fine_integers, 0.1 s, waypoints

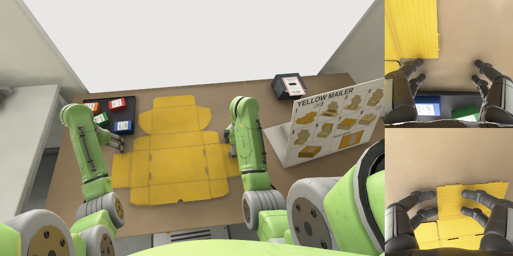R 401 -227 741, -13 0 -99, -99 3 13, 44, tips 18 -30 130, 18 30 130, -18 30 130, -18 -29 130. L 465 306 754, 0 0 -100, 2 100 0, 99, tips 18 58 146, 18 -58 147, -18 -58 147, -18 58 146. Base. Camera 97 -9 1496, 49 -7 -87, -13 -99 0
40117,-22672,74066,21190,-21858,-1451,4402,1830,-3005,12988,1842,2997,13042,-1842,3022,13040,-1842,-2933,12991,46485,30582,75397,385,31406,-31,9942,1821,5762,14642,1842,-5780,14658,-1842,-5835,14668,-1842,5827,14644,0,0,0

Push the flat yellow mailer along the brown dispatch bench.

40283,-22680,73764,21181,-21810,-1523,4597,1830,-3187,13097,1842,3033,13051,-1842,3058,13050,-1842,-3177,13099,46592,30545,75013,351,31400,-40,9854,1826,5743,14621,1842,-5668,14632,-1842,-5797,14700,-1842,5596,14677,-1414,-2,0
